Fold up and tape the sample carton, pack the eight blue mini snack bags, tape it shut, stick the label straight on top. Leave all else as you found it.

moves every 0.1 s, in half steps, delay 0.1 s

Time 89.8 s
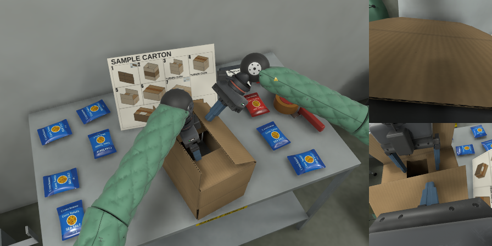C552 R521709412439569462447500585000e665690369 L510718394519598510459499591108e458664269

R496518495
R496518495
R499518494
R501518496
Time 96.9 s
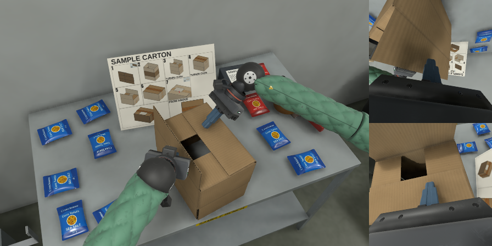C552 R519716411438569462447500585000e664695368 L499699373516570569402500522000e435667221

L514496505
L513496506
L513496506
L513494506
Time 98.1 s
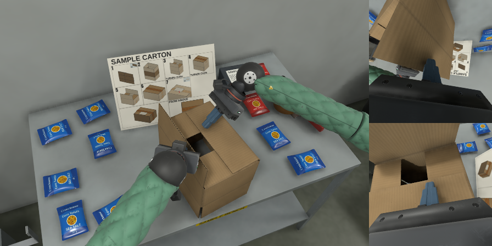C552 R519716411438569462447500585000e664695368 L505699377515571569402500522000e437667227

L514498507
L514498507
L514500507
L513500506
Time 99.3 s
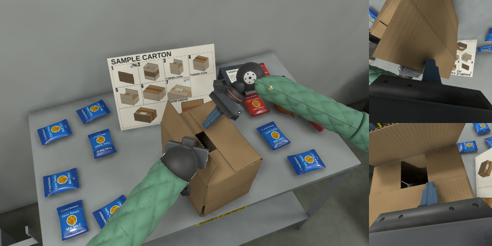C552 R520716411439569462447500585000e664694368 L511700381515570570402500521000e438666233

L514510507
L513510506
L513510506
L514512505
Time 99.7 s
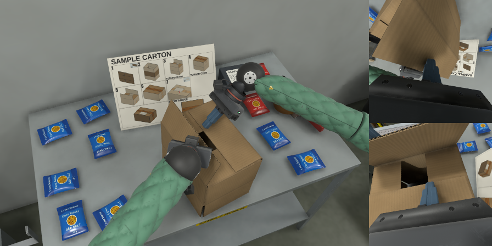C552 R520716411438569462447500585000e664694368 L513701382516570570402500521000e439667235

L512512503
L512512503
L512514503
L512514503
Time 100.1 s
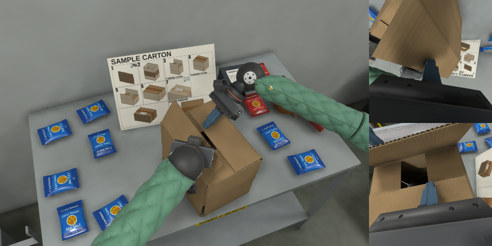C552 R519716411439569462447500585000e664694368 L515702383515570570402500521000e440668237

L512516503
L512514503
L512516503
L509516504
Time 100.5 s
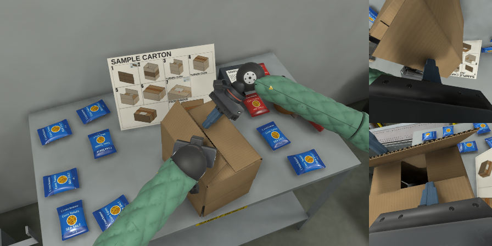C552 R519716411438569462447500585000e664694368 L517704384515570570402500521000e440669238

L509516504
L509516504
L509516504e506504516
L508516503
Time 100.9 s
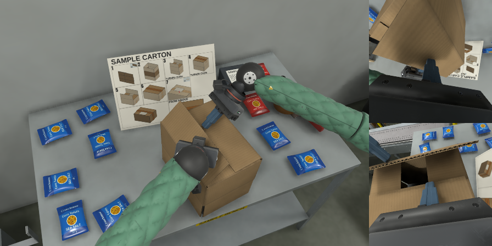C552 R519716411438569462447500585000e664695368 L518706385516570570402500522000e441669240

L509516501
L509516501
L508516503
L506516502
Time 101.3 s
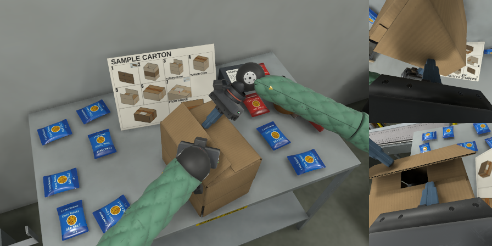C552 R519716411438569462447500585000e664695368 L519708386516570570402500522000e441670241

L504516501
L504516501
L504516501
L506516502
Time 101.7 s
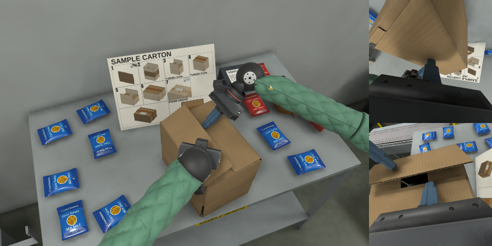C552 R519716411438569462447500585000e664695368 L520710386516570570402500522000e442671241

L504516501
L504516501
L504512501
hold
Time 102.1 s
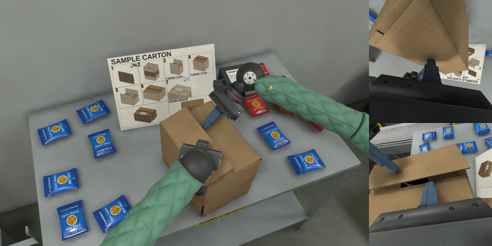C552 R519716411438569462447500585000e664695368 L521712387516570570402500522000e442672242

hold
L504508501
L504512501
L504514501498500496500
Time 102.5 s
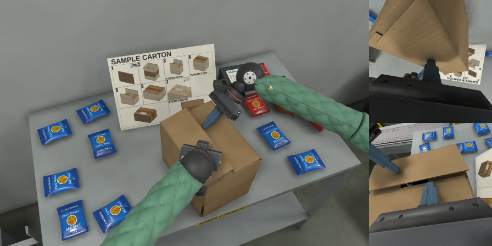C552 R519716411438569462447500585000e664695368 L521713387516570570402500522000e442673242

L504512501497500493514
L507510500497500491509
L511506498497500491518
L512504496
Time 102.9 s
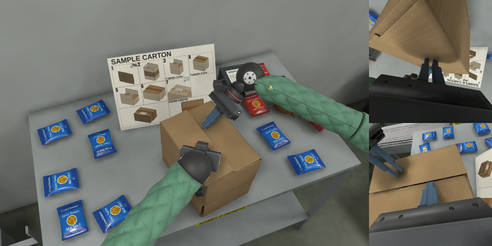C552 R519716411438569462447500585000e664695368 L521715387519570569402505522014e442674242

L515504496498500499520
L515504496
L515504496498500499509
L518504495
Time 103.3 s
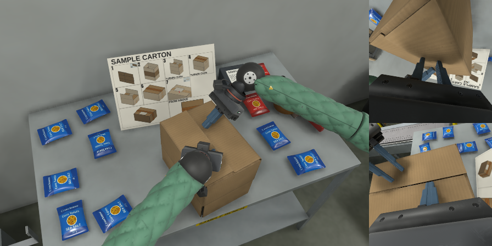C552 R519716411438569462447500585000e664695368 L524715386520570569403507521037e442674243

L515504496498500499510
L518504495
L515502496500500500510
L518502495
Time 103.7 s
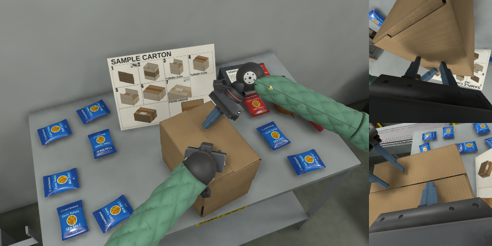C552 R519716411438569462447500585000e664695368 L526714386520570569403507521057e443675243

L515504496498500499509e507502514
L516504494
L516502494498500499510
R502508497 L517502492
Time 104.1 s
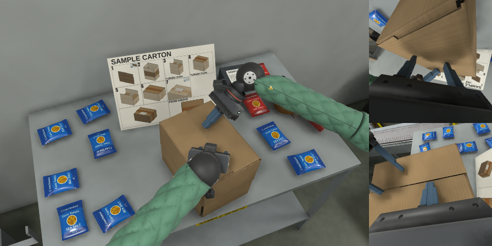C552 R519716411438569462447500585000e664694368 L528714385520570569402507521077e443674244

L515502496498502499509
L515502496
L514502497498500499500
L512502496
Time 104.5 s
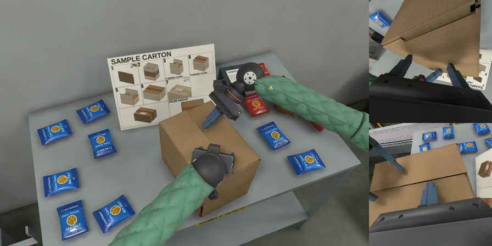C552 R519716411438569462447500585000e664694368 L530714385520570569403506522088e443674245

hold
L505506496499500502500
L504508498499500504500
L504508498500500507500
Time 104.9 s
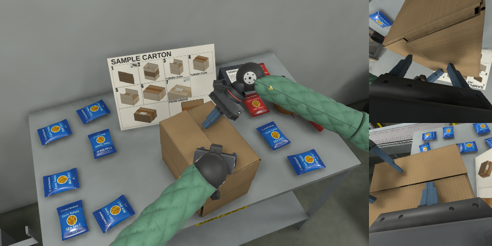C552 R519716411438569462447500585000e664694368 L531714384518570569402505521088e444674246

L506508499502500508500
L504508498
L503508499499500502500
hold
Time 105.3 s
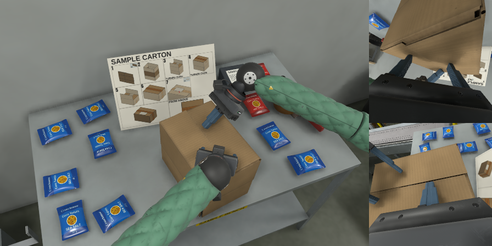C552 R519716411438569462447500585000e664694368 L531715384515570570402499521088e444674246

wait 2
L504506498
L504508498
hold
L501510498497500501500
hold
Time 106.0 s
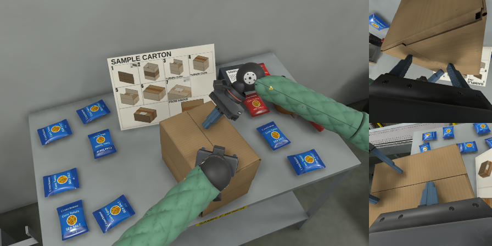C552 R519716411438569462447500585000e664694368 L532716384515570570402500521088e444674246

L503510499
L503510499
hold
R503506499
R506496502
R513484506
R521464512 L503510499499500502500
R531450514500502500514
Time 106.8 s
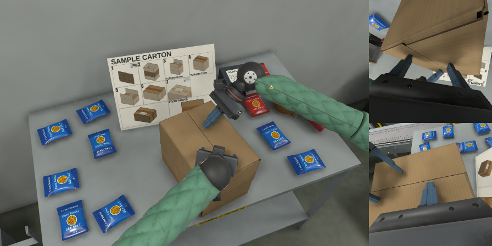C552 R521715412439569462447500585000e665693369 L532716385515570570402500521088e444674246

R555454516500510500507
R575468515499520497508
R586482515499528497500 L504510498
R588492514499532497507
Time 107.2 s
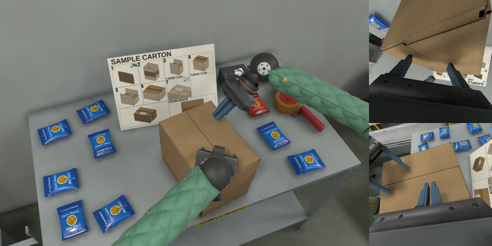C552 R532707416436570468455501589005e680690370 L532715384515570570402500522088e444674246

R585502510499532497500
R584504509499532497503
R584508509499532497500
R585510510499532497504
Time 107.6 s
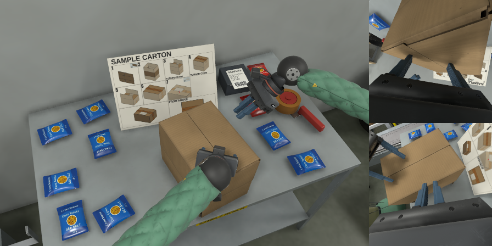C552 R550708418432571483477501597014e701690368 L532715384515570570402500522088e444674246

R585512510498532496500e579496484
R583510510498532496504e575492483
R585510510499532497500 Le505502511
R585510510499532497504
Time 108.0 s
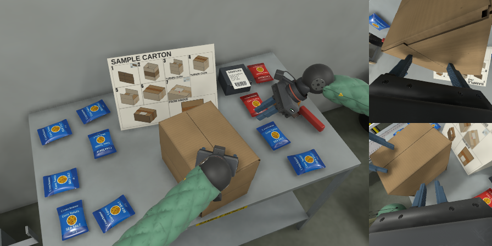C552 R568711421431573499501502600022e720688363 L532715384515570570402500522088e444674246

R589512512499532497500
R499496497500500500503 L502496497500500500500
hold
hold
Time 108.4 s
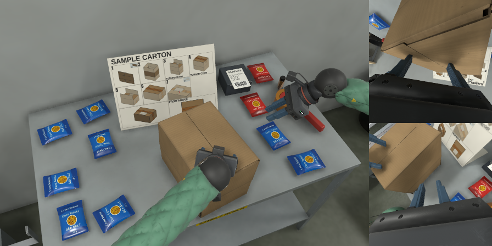C552 R573711422432573504508502600029e724687362 L532715384516569570402500522088e444674246

hold
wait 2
E489498
E468494
E437489
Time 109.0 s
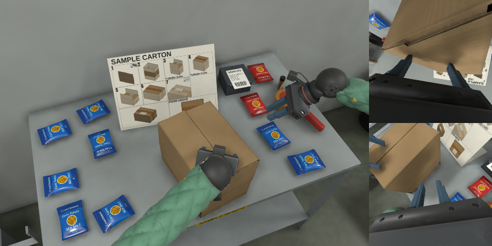C552 R573711422432573504508502600029e724687362 L532715384515569570402500522088e444673246

E404484
E374479
E352475
E338472
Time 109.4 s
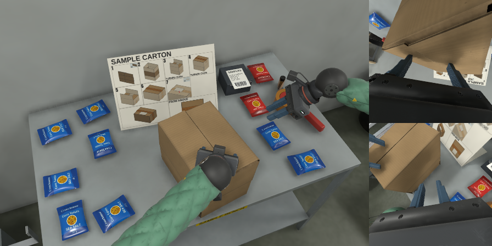C552 R573711422432573504508502600029e724687362 L532715384515569570402500522088e444673246

E334472
E340473
E354475
E377479
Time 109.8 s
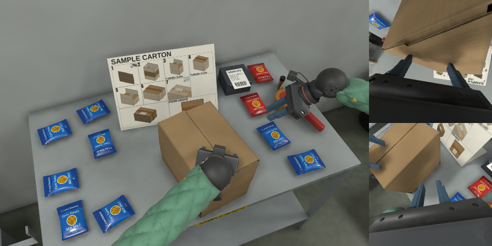C552 R573711422432573504508502600029e724687362 L532715384515569570402500522088e444673246

E406484
E441490
hold
hold
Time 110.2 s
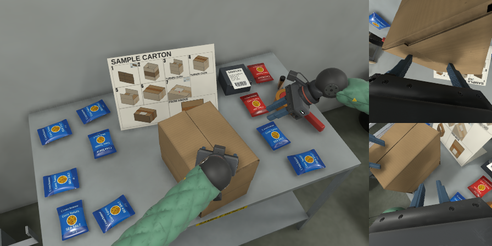C552 R573711422432573504508502600029e724687362 L532715384515569570402500522088e444673246

hold
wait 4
L502504497
L502504494 B502500500
L505504491 B504500500
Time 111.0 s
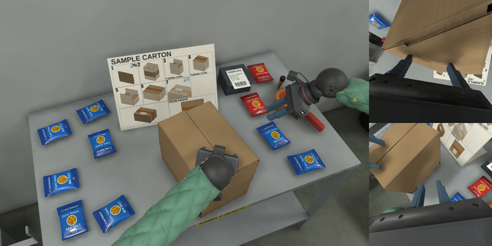C552 R573711422432573504508502600029e723687362 L532715384515569571402500522088e444674246

L506504489 B505500500
L508504486 B506500501
L506504482 B508500501
L506504479 B510500500
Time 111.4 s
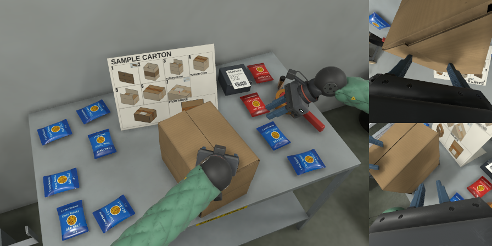C552 R572711424432573504508502600029e722687365 L532714384515569571402499521088e442674247

L507504478 B511500500
L510504475 B512500500
L511504473 B513500500
L512504471 B515500500
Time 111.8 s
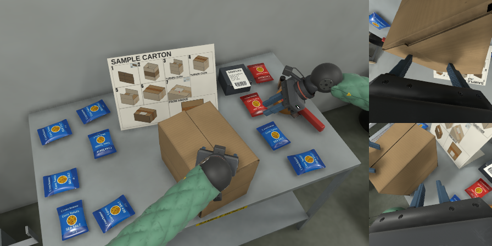C552 R570711428432573504508502600029e720687369 L532714384515569571402499521088e439674249

L513504470e498502496 B516500500
L512506469e500500497 B516500500
L513504467 B517500500
L513504467 B517500500
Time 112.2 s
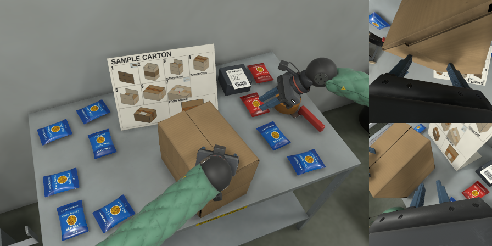C552 R568711434432573504508502600029e718687376 L532715384515569571402499521088e436674253

L514504465 B517500500
L514504465 B517500500
L514504465 B518500500
L514504465 B518500500
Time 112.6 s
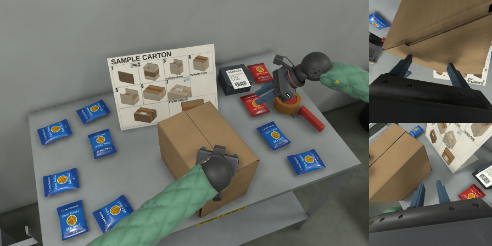C552 R565711441432573504508502600029e715687382 L532715384515569571402499521088e432675257

L514504465 B517500500
L512504469 B516500500
L513502467e500502497 B517500500
L513504470e500500500 B516500500
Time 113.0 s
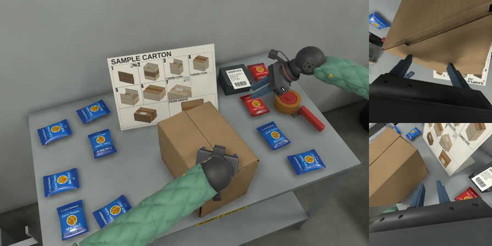C552 R562711447432573504508502600029e712687389 L532714384515569571402499521088e428675261

L512504471 B514500500
L511504473 B513500500
L510500475 B513500500
L510504477 B512500500
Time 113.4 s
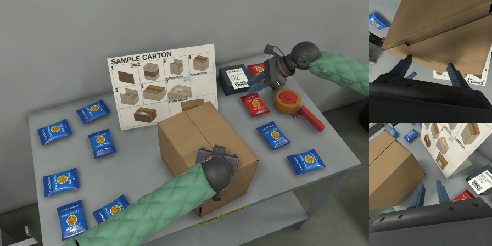C552 R560711452432573504508502600029e710687394 L532715384515569571402499521088e425675264

L509504479 B510500500
L508504483 B509500500
L507502485 B508500500
L504502488 B506500500
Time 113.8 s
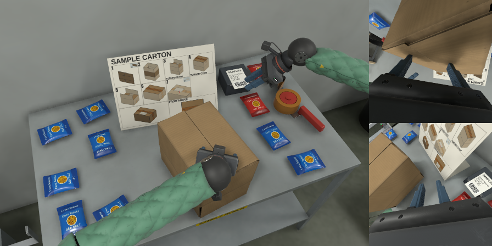C552 R558711456432573504508502600029e708687397 L532715385515569570402500521088e423675267

L502504491 B504500500
L502504494
hold
hold
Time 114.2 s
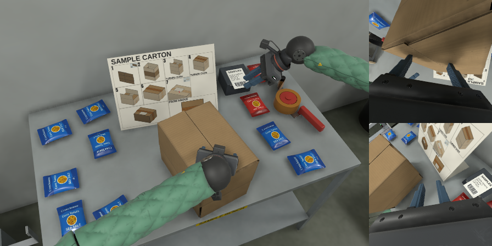C552 R558711458432573504508502600029e708687398 L532715385515569571402500521088e423676268

L500498497500500500500 E501500
E511500
E529501
L501502498 E553502
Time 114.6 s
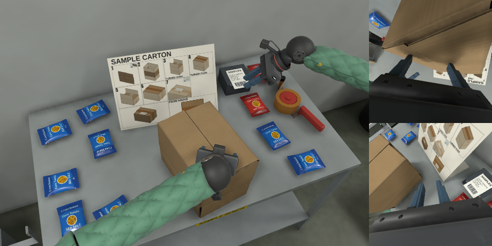C552 R558711458432573504508502600029e708688398 L532714385515569571402500521088e423675267

E579503
E604504
E626504
E645505
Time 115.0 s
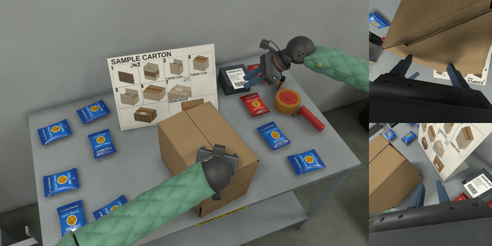C552 R558711458432573504508502600029e708688398 L532714385515569571402500521088e423675268

E661505
E674506
E684506
E688506
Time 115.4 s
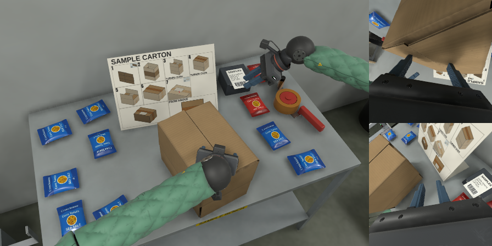C552 R558711458432573504508502600029e708688398 L532714385515569571402500521088e423675268

E688506
E683506
E673506
E659505
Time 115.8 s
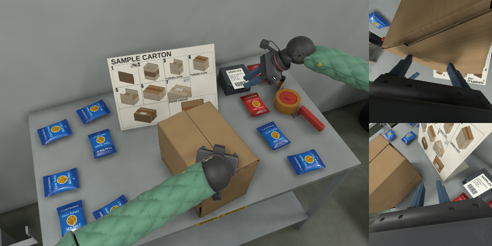C552 R558711458432573504508502600029e708688398 L532714385515569571402500521088e423675268

E643505
E625504
E601503
E576503
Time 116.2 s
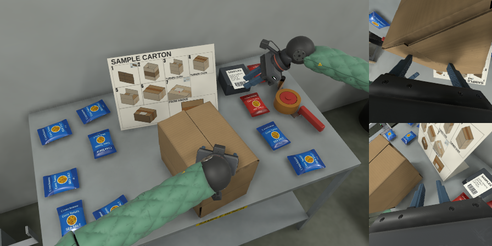C552 R558711458432573504508502600029e708688398 L532714385515569571402500521088e423675268

E549502
hold
hold
hold
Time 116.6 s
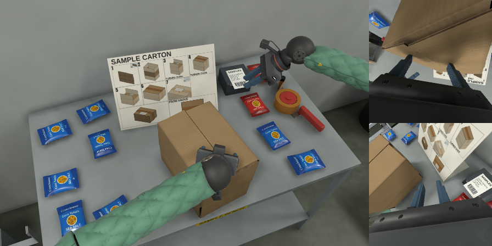C552 R558711458432573504508502600029e708688398 L532714385515569571402500521088e423675268

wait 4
E492501
E473503
E443506
E410510
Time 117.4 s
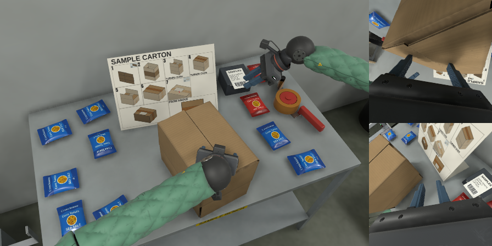C552 R558711458432573504508502600029e708688398 L532714385515569571402500521088e423675268

E380514
E357517
E342519
E336519
